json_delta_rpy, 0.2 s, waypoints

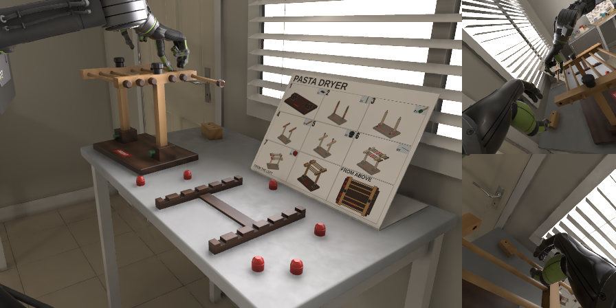R 545 110 277, 24 8 -97, 91 33 25, 22, tips 15 28 125, 24 65 125, 6 65 125, -10 40 66, -22 39 60. L 472 355 337, 24 -35 -91, -52 75 -42, 46, tips 15 -16 124, 23 -77 125, 6 -77 125, -10 -40 66, -21 -39 59. Base. Camera 257 -1054 401, 35 88 -33, 93 -37 0

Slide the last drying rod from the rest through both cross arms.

{"right": {"position": {"x": 2.1, "y": 1.1, "z": -11.1}, "grip": 0.24, "thumb": {"thumb_x": 0.2, "thumb_y": 0.1, "thumb_z": 0.0}, "index": {"index_x": -0.8, "index_y": 0.6, "index_z": 0.0}, "middle": {"middle_x": 0.0, "middle_y": 0.1, "middle_z": 0.0}, "little": {"little_x": 0.5, "little_y": 0.2, "little_z": 0.0}}, "left": {"position": {"x": 0.2, "y": -0.2, "z": -0.1}, "rotation": {"roll": 0.1, "pitch": 0.0, "yaw": 0.0}, "thumb": {"thumb_x": 0.0, "thumb_y": -0.6, "thumb_z": 0.0}, "index": {"index_x": 0.0, "index_y": -0.1, "index_z": 0.0}, "middle": {"middle_x": 0.0, "middle_y": 0.6, "middle_z": 0.0}, "ring": {"ring_x": 0.0, "ring_y": 0.1, "ring_z": 0.0}, "little": {"little_x": 0.5, "little_y": -0.1, "little_z": -0.8}}, "base": {"forward": 0.1, "left": -0.1, "turn_left": 0.0}}
